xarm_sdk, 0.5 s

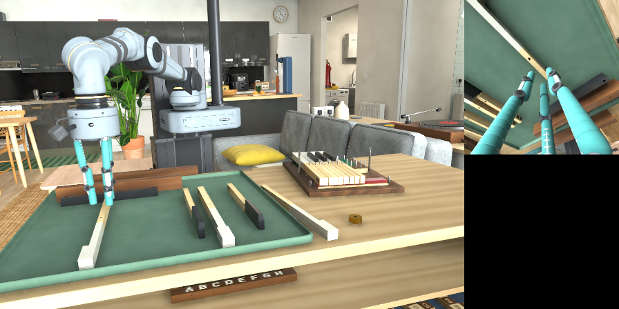R 600 -383 59, 0 0 -100, -18 -98 0, 31. Base. Camera 1389 -418 303, -89 40 -21, 42 91 -4
arm.set_servo_cartesian([600.4, -383.0, 58.7, -179.8, 0.2, -10.3])
arm.set_gripper_position(208)
base.move(0.0, 0.0, 0.0)

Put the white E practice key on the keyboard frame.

arm.set_servo_cartesian([602.7, -383.3, 42.2, -179.8, 0.2, -10.2])
base.move(0.0, -0.2, 0.0)
